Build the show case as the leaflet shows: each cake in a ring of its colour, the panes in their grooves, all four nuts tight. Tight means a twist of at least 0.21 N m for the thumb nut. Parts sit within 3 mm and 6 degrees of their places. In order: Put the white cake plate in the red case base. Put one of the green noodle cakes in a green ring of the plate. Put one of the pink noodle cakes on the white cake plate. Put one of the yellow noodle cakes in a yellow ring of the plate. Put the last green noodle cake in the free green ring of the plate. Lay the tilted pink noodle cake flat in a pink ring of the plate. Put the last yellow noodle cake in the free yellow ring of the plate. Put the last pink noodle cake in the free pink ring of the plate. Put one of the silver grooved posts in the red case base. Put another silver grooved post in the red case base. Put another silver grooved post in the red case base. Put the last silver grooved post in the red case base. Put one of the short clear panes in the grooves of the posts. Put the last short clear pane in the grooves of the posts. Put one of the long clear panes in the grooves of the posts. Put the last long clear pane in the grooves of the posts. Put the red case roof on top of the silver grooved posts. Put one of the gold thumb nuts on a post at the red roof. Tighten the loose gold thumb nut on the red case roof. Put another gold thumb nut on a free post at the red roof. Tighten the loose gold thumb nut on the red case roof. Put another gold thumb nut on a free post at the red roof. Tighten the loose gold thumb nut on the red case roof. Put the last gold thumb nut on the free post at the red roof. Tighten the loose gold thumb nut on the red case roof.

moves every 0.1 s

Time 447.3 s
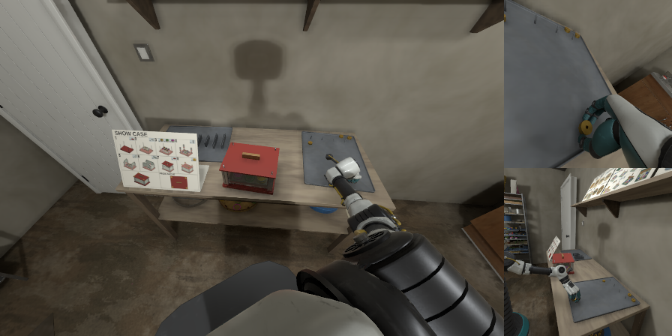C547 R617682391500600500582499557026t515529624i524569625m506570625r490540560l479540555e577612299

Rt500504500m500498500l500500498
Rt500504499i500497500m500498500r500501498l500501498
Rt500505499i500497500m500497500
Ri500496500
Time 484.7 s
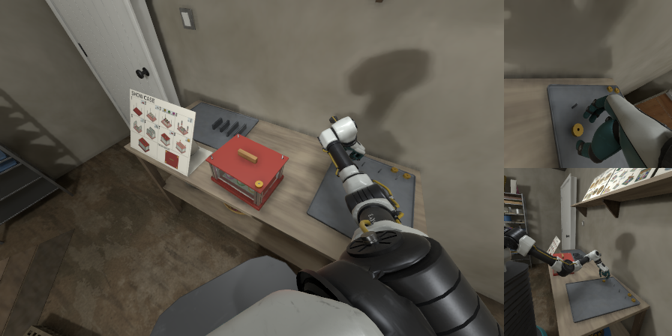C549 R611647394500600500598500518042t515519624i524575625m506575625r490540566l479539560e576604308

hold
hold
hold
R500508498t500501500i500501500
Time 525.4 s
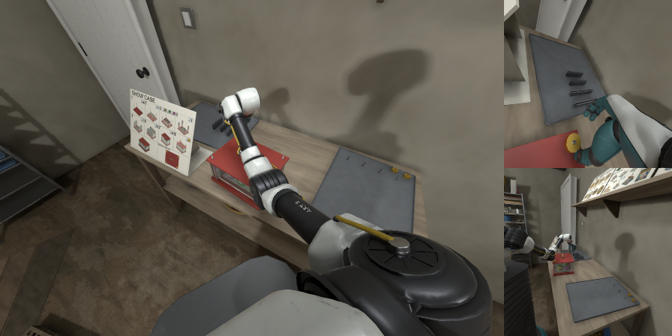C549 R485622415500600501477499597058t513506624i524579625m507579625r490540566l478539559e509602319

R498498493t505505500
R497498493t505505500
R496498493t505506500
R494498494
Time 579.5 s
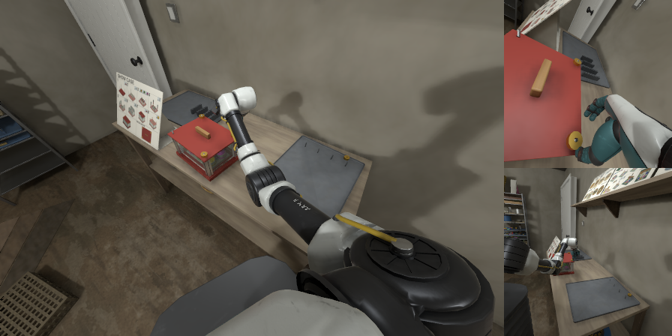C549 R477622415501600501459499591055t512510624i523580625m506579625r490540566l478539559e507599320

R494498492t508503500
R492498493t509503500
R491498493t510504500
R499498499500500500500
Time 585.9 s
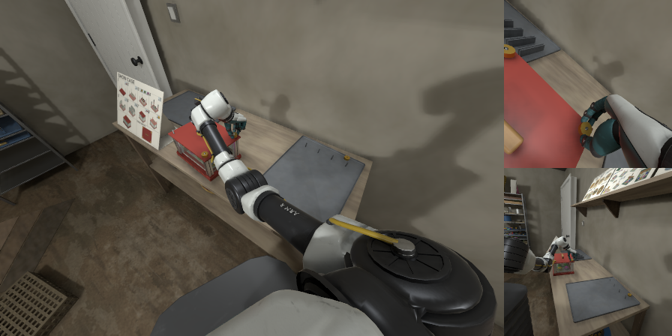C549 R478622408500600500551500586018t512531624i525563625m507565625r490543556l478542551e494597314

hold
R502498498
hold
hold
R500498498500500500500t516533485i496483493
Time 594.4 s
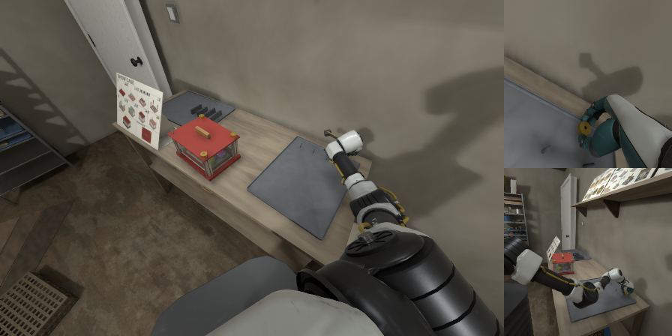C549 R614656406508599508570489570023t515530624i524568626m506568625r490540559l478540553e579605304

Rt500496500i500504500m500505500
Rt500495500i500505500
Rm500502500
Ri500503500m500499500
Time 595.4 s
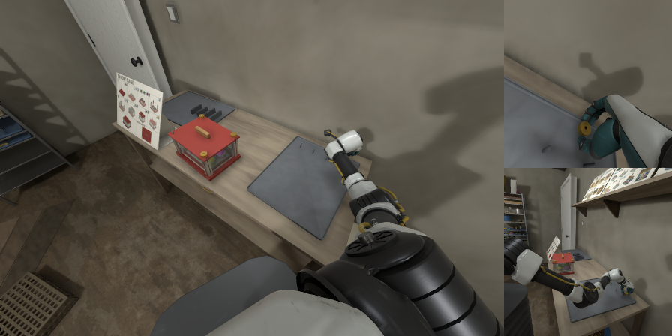C549 R614656406507599507570489570029t515526624i524570626m506568625r491539563l479539557e579605304

Rt500503501i500497500m500496501
Ri500499500m500495500
Rt500504500m500497500
Rt500502499i499495499m500498499
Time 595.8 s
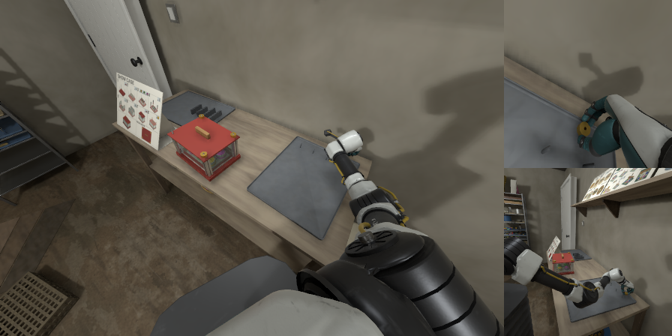C549 R614656406508599507570489570023t515528625i524568626m506566626r490540566l479539559e579605304

Rt500507498i499492498m500496498r500501498l500500498
Rr500500497
Rl500500497
Rr500500497
Rr500500497l500500498
Rl500501498
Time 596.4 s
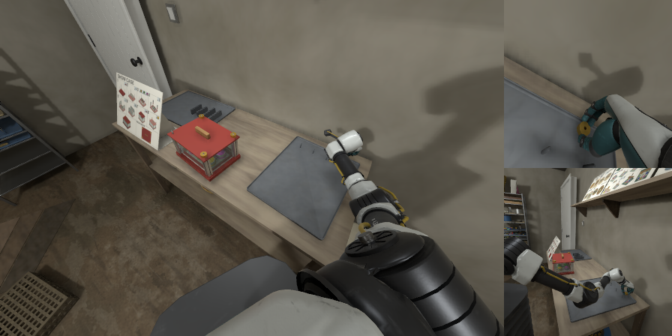C549 R614656406508599508570489570022t515529624i524567626m507565626r491540561l479540556e579605304

R499497498r500500497l500501498
R498495498
R498494498r499501498l500501498
R499491498
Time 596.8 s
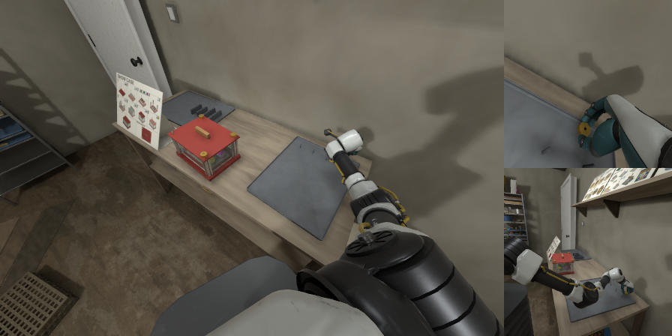C549 R614655406507599507570490570021t515528624i524565625m507565625r490540559l478541553e579605304

R500489498t501504499i500498500m500497499r499501499
Rr500501500
Rt501505499l501499501
R499497499r500501501
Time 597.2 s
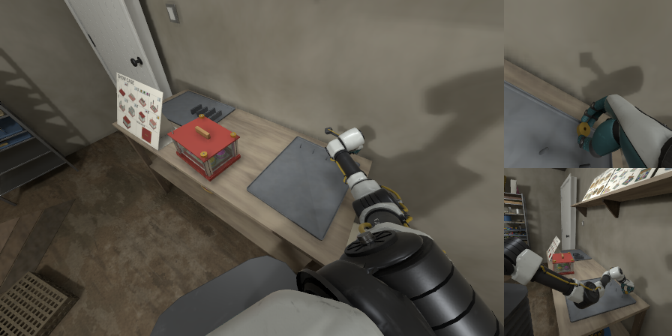C549 R614653406507599507570490570022t515528624i524565626m507565625r490541559l479541554e580604304

hold
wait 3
R500497499
hold
R500497498
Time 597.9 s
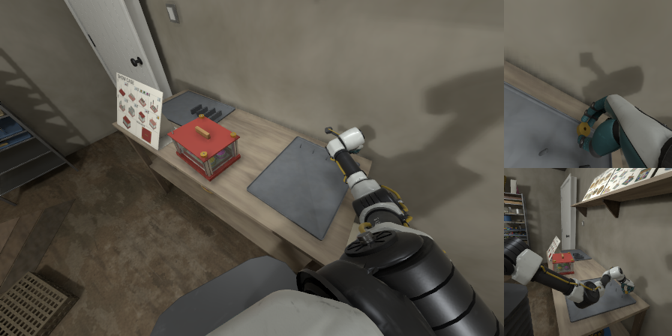C549 R614653406507599507570490570022t515528624i524565626m507565625r490542559l479540554e580604304

hold
hold
hold
R499485499
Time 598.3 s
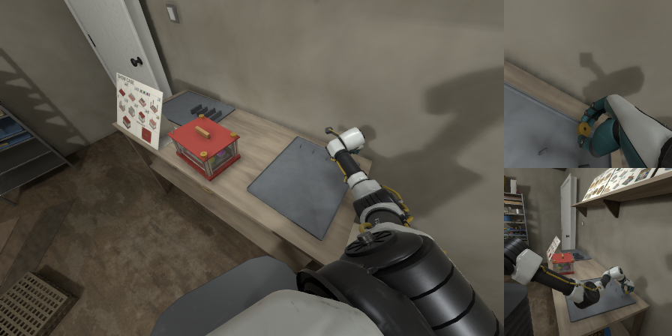C549 R614652406507599507570490570022t515528624i524565626m507565625r490542559l479540554e581604304

R497473499
R488468499500498500500
R476473499500495500500
R461482500500492500500
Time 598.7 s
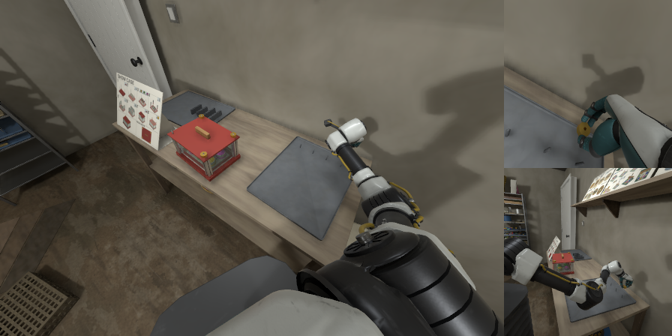C549 R607641406507599508567489573022t515528624i524565626m507565625r490542559l479540554e585601302

R449490501499490500500
R445496500499490500500
R448496501500490501500
R460495501500492501500
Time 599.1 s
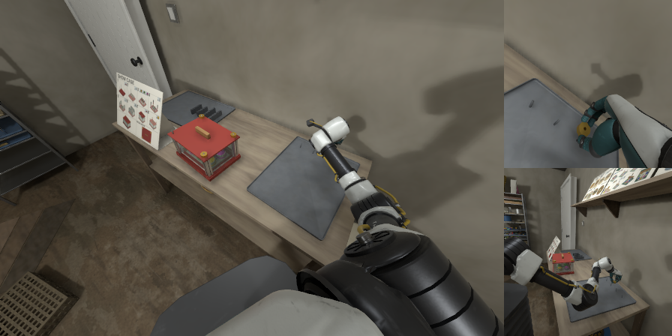C549 R587640407506599508556490582022t515528624i524565626m507565625r490542559l479540554e580606302

R472495500500494501500
R486497499500497500500
R495498499500499500500
hold
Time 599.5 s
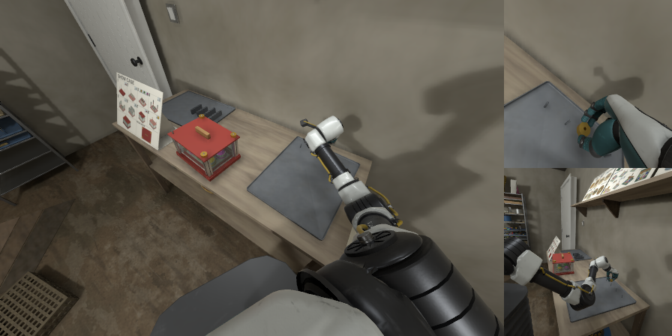C549 R581639407505599508553490584022t515528624i524565626m507565625r490542559l479540554e576609303

hold
hold
B501500501
Rm499498499 B505502510
B514506525
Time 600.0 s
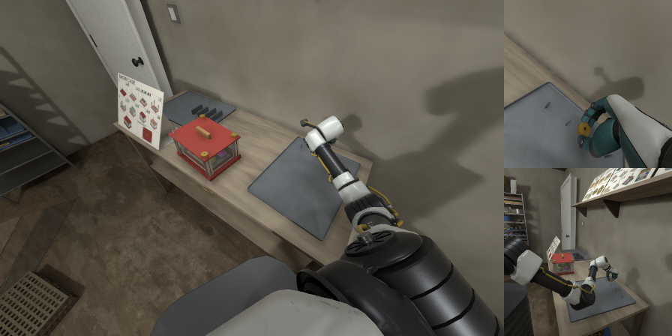C549 R581639407505600508553490584022t515528624i524565626m507565625r490542559l479540554e575609304

B523510542
B531513556
B535515564
B536516565
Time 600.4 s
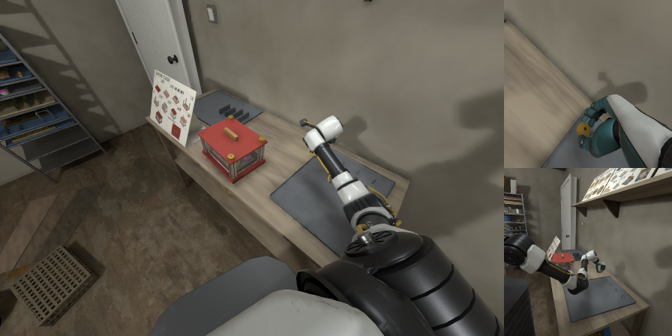C549 R581639408505600508553490584022t515528624i524565626m506565625r490542559l479540554e575609303

B532514559
B526512549
B518508534
B508503516
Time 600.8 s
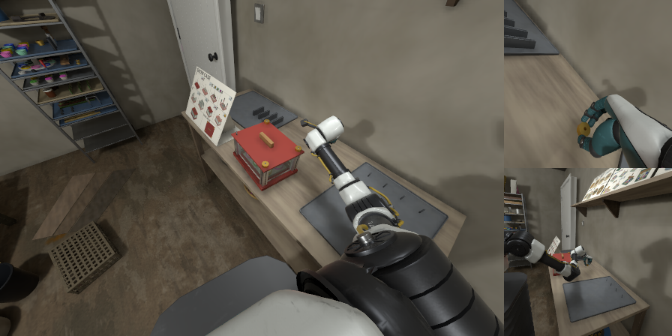C549 R582639406505600508553490584022t515528624i524565626m506565625r490542559l479540554e577608302

hold
hold
Ri499497499m500499500
hold
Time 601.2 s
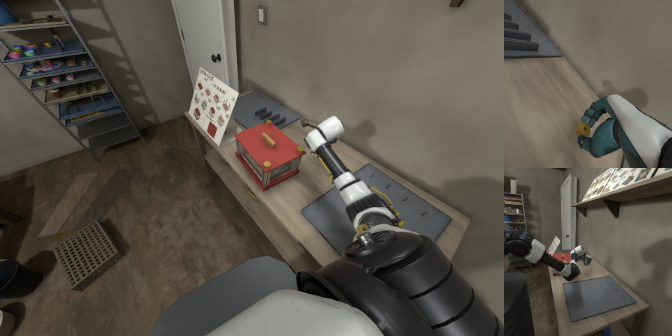C549 R581639407505600509553490584022t515528624i524565626m506565625r490542559l479540554e576608303

hold
hold
hold
hold
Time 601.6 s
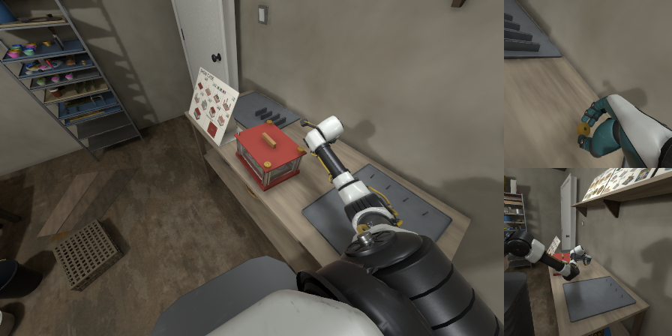C549 R581639407505600508553490584022t515528624i524565626m506565625r490542559l479540554e577609303

R488487498500497500500
R475477499500494500500
R462469499501490500500
R455467499501486499500
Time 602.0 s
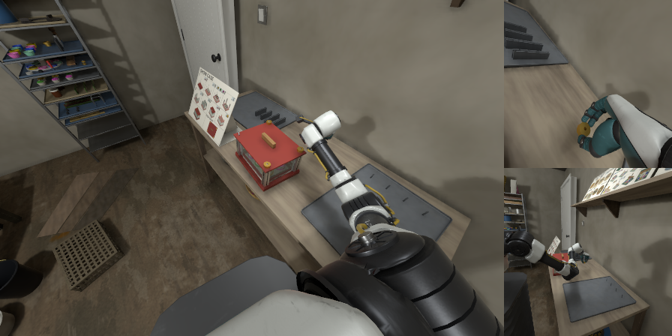C549 R573632407504599509546490588022t515528624i524565626m506565625r490542559l479540554e574609304

R451465502501484499500
R451467504500485500500
R451469505500487500500
R449471505500489500500
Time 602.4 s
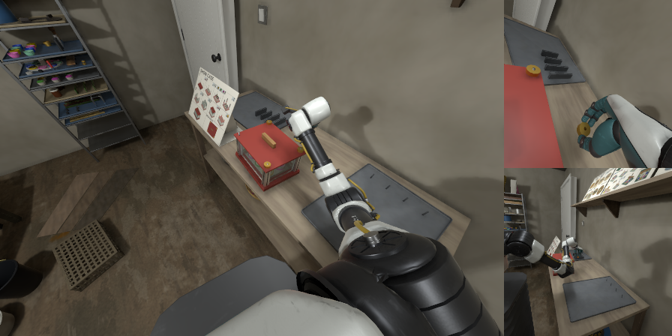C549 R553619409503599511527489596022t515528624i524565626m506565625r490542559l479540554e562611310

R446475503500490501500
R444480501500491501500
R443484500500492500500
R443487500500492500500
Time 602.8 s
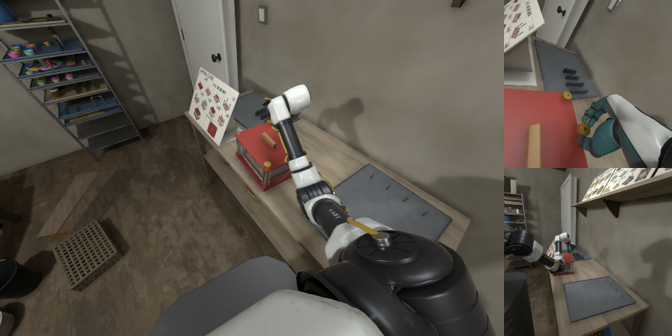C549 R530611410501599511514489598022t515528624i524565626m506565625r490542559l479540554e541611317

R443489500500492500500
R443490499500492500500
R443493499500492500500
R444496499500492500500
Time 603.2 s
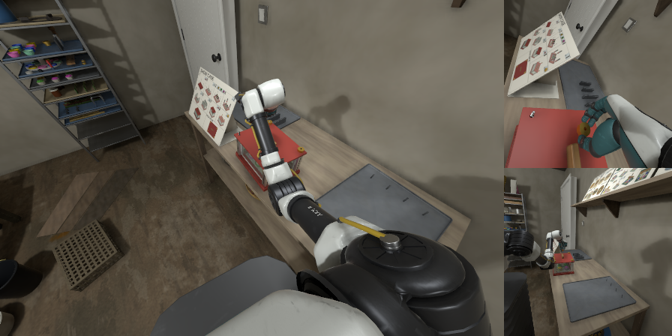C549 R507608411500599510503490599022t515528624i524565626m506565625r490542559l479540554e521608318

R445502499500492500500
R448508498500491501500
R462513498501492501500
R478514498501495500500t499505498
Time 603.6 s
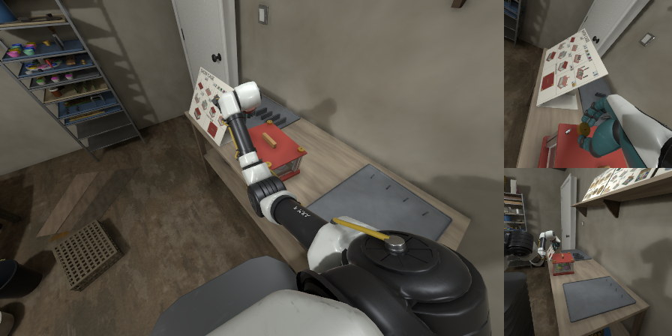C549 R487611411499599510491490599022t515528624i524565626m506565625r490542559l479540554e508606315

R491510498
R497503499500499500500
hold
hold
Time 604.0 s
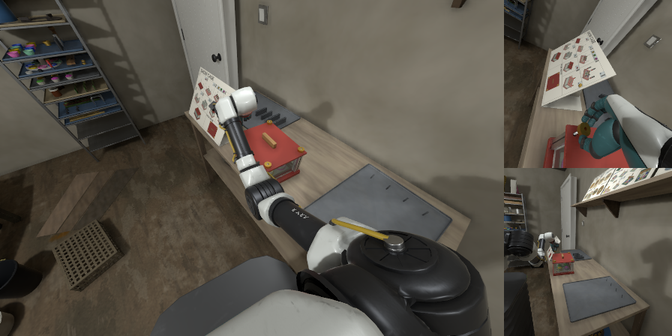C549 R484615411499599510489490599022t514529624i524565626m506565626r490542559l479540554e507607314

hold
R499499498
R498501498t502505499m501498499
R498502498
R498503499
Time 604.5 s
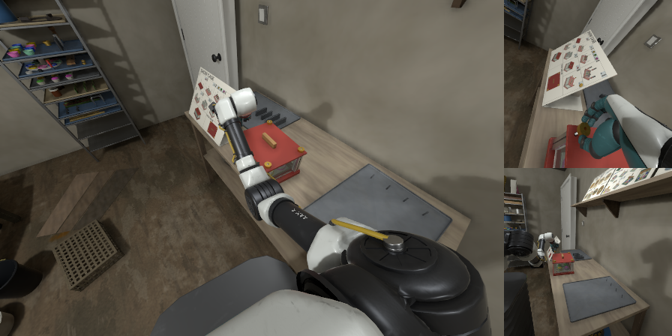C549 R484615411499599510489490599022t515528624i524565626m506565625r490542559l479540554e507607314

R499503499
R499504499
R500503499
R500503498
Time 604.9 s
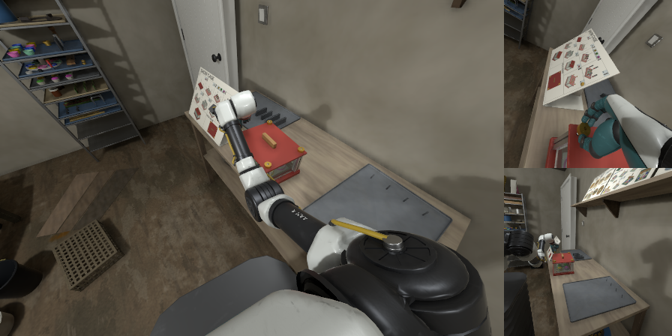C549 R484618411499599510489490599020t515529624i524565625m507565625r490542559l479540554e507608313

R500503498t500503499i500497499m499498499
R500504499
R500504499
R500503499
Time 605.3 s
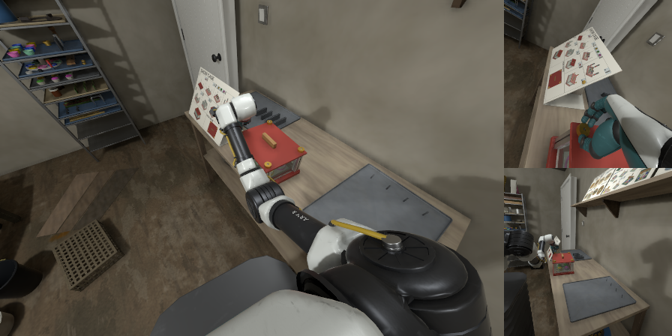C549 R484620411499599510489490599020t515529623i524564625m506564624r490542559l479540554e507609313

R500502499t500504500
Rt501505500
R500498499500500500500t501507499
Rr500500499l500501499
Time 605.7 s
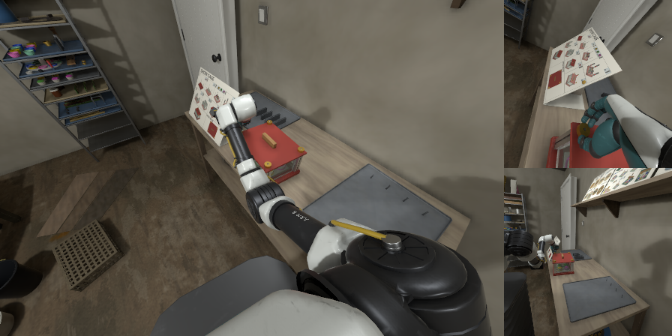C549 R484620412498599511489489599021t515528624i524564625m506564624r490542559l479540554e507609313

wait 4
Rt500505499
Rt500501500i500499500
Rt500499500i500501500m500501500
Rt500497500i500504500m500504500
Rt500495500i500506500m500506500
Rt500494500i500507500m500506501r500498503l500499502
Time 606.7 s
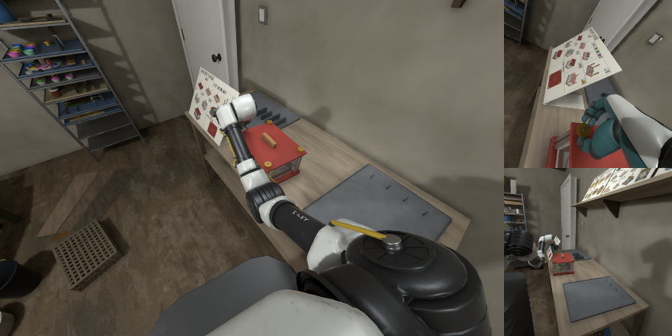C549 R484620411499599511489489599027t515525624i524567625m506567624r490542558l479541553e507609313

R499498498t500496500i500504500m500504501r500499505l500500503
Rt500499500m500503501r500500504l500498505
R499498498499499500500r500501503
R499499499497494499500r500500502l501499503
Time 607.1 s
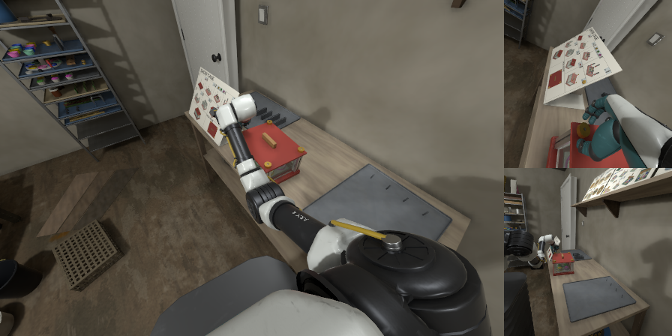C549 R484620411498599510488490599035t515522624i524571625m506572625r490541563l478539558e507609313

R499500500494489498500r500500502
R499501500493487498500
R499503499493488499500r500499501l500500501
R499501498r500499501
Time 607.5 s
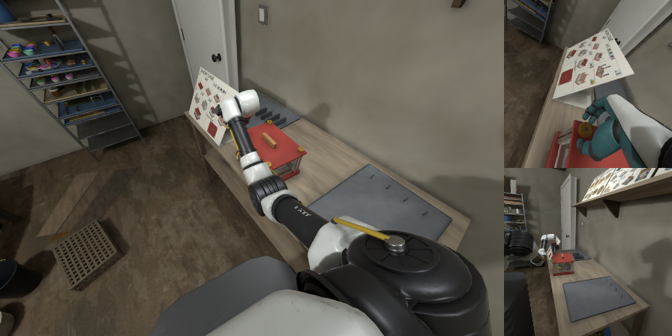C549 R483622411500600501472499596035t515522624i524571625m506572625r490541565l479539559e509605317

R499499498499497500500
hold
Rt500505500i499496500m500495500
hold
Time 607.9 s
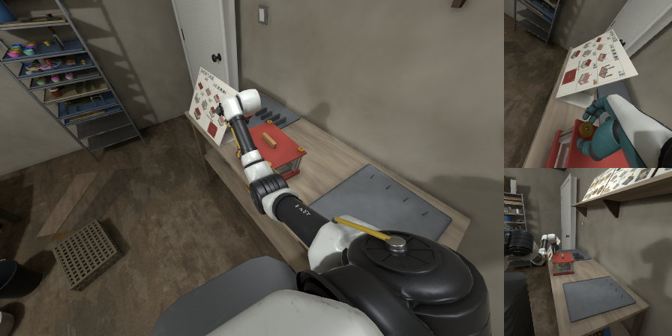C549 R483622411500600500469500595033t515523624i524571625m506571625r490540566l479539560e510605317

Rt500505500i500496500m500495500
Rt500504500i500496500m501495500
Rt500504500i500496500m501495500
R500498498t500499500i500496500m500499500
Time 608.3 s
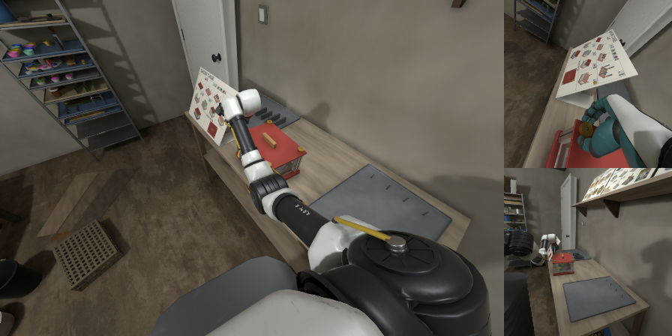C549 R483622411500600500470500595024t515527625i524566625m506566626r490540566l479539560e510605317

R500498498500503500500t500501500i500501500m500498499
R500499498500514500500t500506498i500499499m499496498l500500499
R500499498500525500500t501511497i499496498m500493497r500500497l500500497
R499499498500531500500t501514496i499494498m500492497l501500497
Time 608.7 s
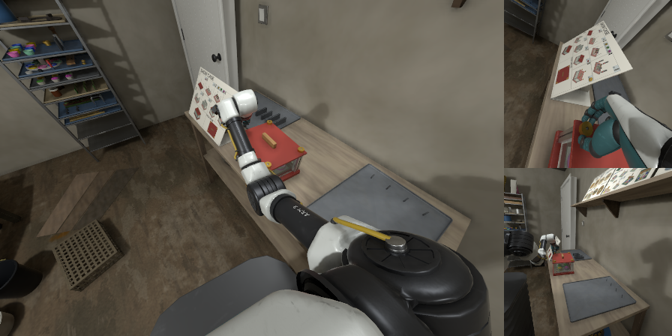C549 R484622411499600500487500599021t515529624i524565625m506566625r490540565l478539559e507605316

R499498499500532499500t502512497i499494499r500500497
R499498499500532499500m499492497r500500497l501501498
R499498498500532500500l501500498
R499498498500532500500r500500497l500500498
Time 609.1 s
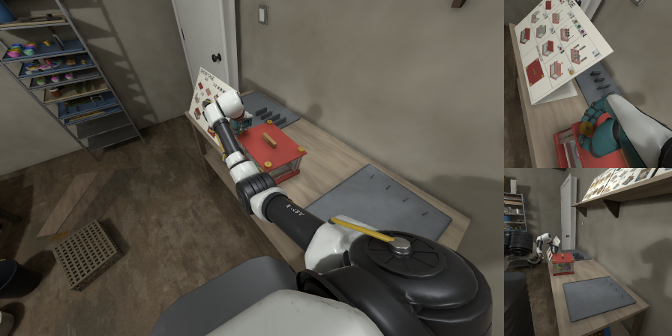C549 R484622411499600500533500595020t515530624i524565625m506565625r490540561l479540556e500600316

R499498498500528499500t501508498i499496499m500495498l500500499
R499498498500517499500t500502500i500499500m500499500r500500501l500500501
R500497498500501500500t500499500i500501500m500501500
R500497498500480500500t500496500i500503500m500503500
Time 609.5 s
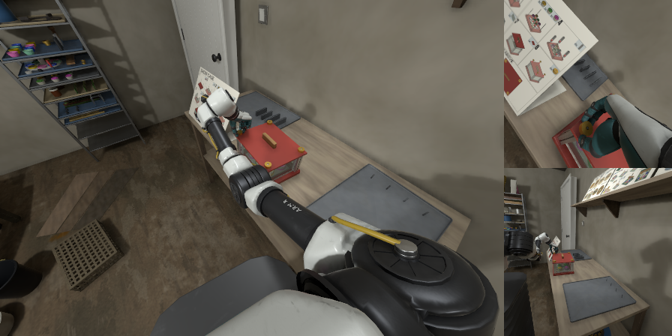C549 R484622411500600500554500584022t514529624i524566625m506566626r490540561l479540555e497596317

R500498498500464500500t500494500i500505500m500505500
R500499498500457500500t500488500i500512500m501512499r500500502l500500502
R499499499500455500500m501510500
R499498500500455500500t501494500i500506500m500506500r500500503
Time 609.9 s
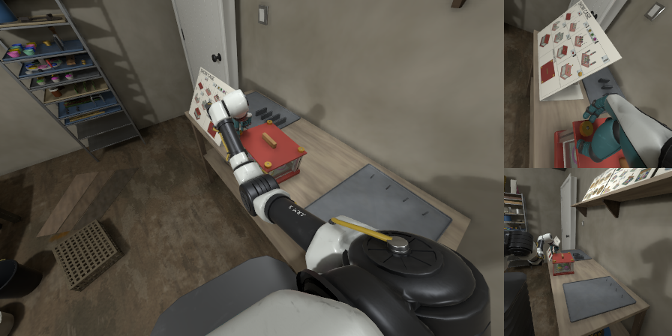C549 R483622411500600499501501600043t514518624i524576625m506577625r490540563l479539557e504604316

R499498500500459501500t501496500i500503500m500503500l500500502
R498498504501475501500r500500502
R497499506501490501500t500498500m500501500
R497499504
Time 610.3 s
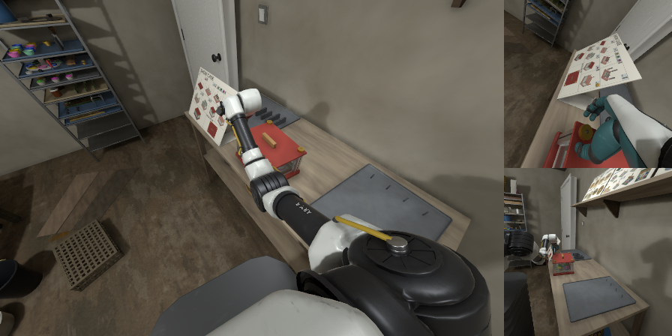C549 R482622413500600500463500593049t515515624i524579625m506579625r490540565l479539559e510603319

hold
hold
hold
hold
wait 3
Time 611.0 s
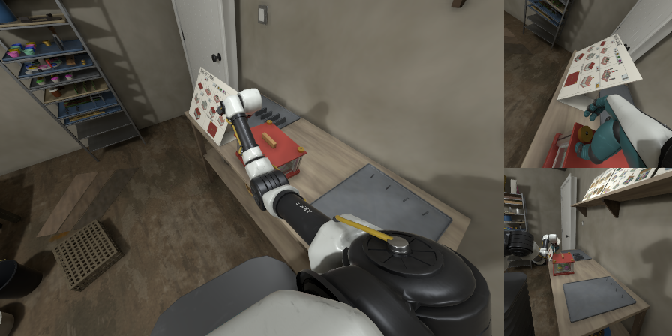C549 R482623413500600500463500593050t515515624i524579625m506579625r490540566l479539559e510603319

R492497502
R485496505
R484496508500501499500
R488497510
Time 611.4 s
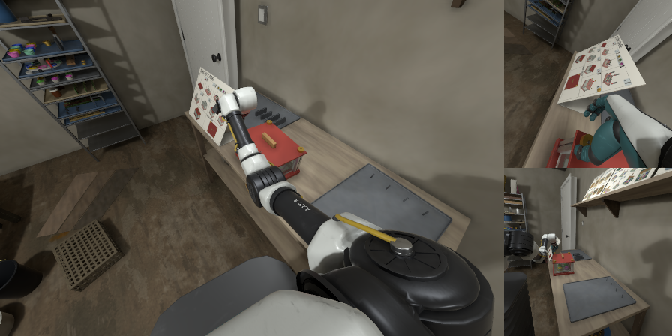C549 R479622415500600500463500593053t515511624i524579625m506579625r490540566l479539559e507599321

R494497513500500500500t500505500
R499497514t499506500
R505497513t498507500
R510497510t496506500
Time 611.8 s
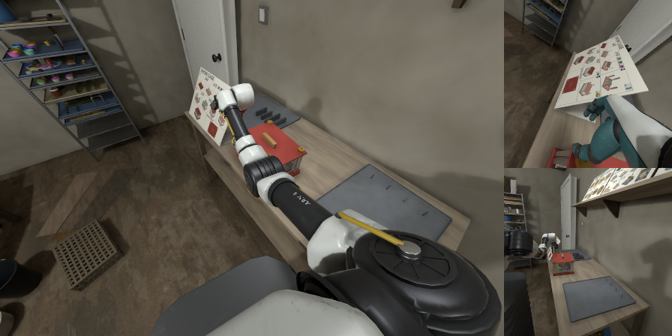C549 R477622421500600499464501593051t520513625i524579625m506579625r490540566l479539559e506592324

R515498506t494505500
R516499501t492501500
R516500494t492497500
R513500489t493494500
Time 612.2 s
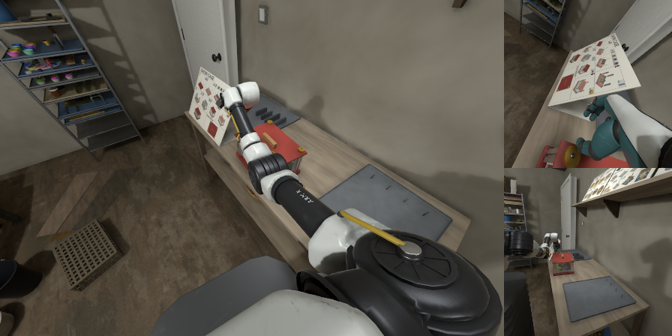C549 R481621423500600500464500593042t516522624i524579625m506579625r490540566l479539559e509593325

R507500485t496491500
R501500484t499489500
R495499485t502491500
R490498487t504493500
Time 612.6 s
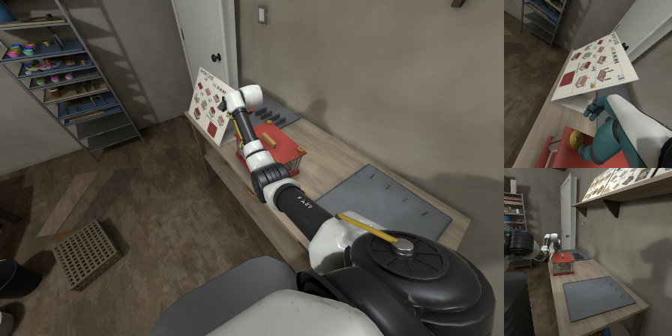C549 R483622417500600500464500593051t508513624i524579625m506579625r490540566l479539559e510599322

R487498491t506497500
R485498497t507500501
R486498504t507503501
R488498508t506506501
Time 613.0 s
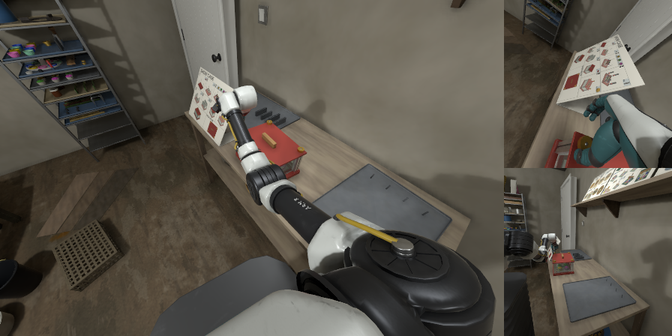C549 R478622416500600499463501593059t514505624i524579625m506579625r490540566l479539559e507598321

R493498511t504510500
R499497512t501510500
R506497512t499508500
R510498509t497504500
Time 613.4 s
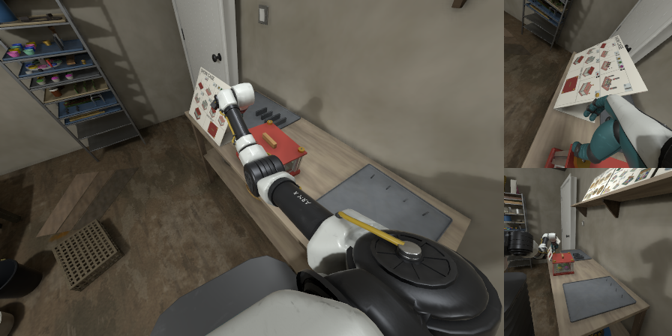C549 R477622421500600499464501593050t522514624i524579625m506579625r490540566l479539559e506592324

R513498505t493503500
R514498499t492500500
R514499494t491497500
R513500489t492493500
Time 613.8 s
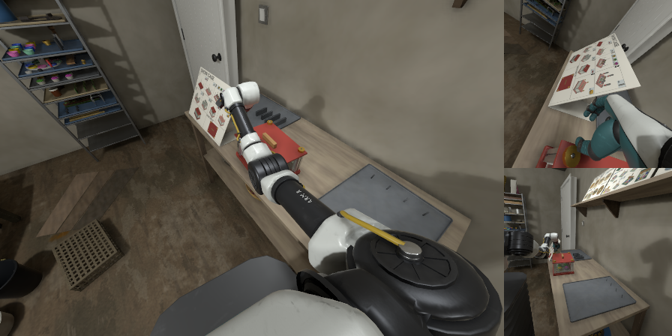C549 R482621422500600500464500593041t517523624i524579625m506579625r490540566l479539559e509593325

R507501485t494490500
R501500482t498488500
R494499483t501490500
R490499486t504493501
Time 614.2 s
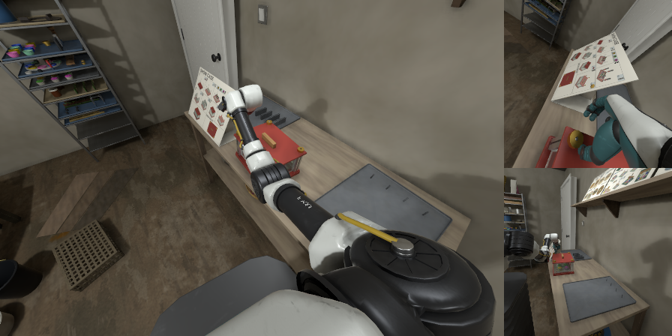C549 R483621417500600500464500593051t509513623i524579625m506579625r490540566l479539559e510599322

R486499491t505497501
R486498497t506500501
R487497503t505503500
R490498508t504505500
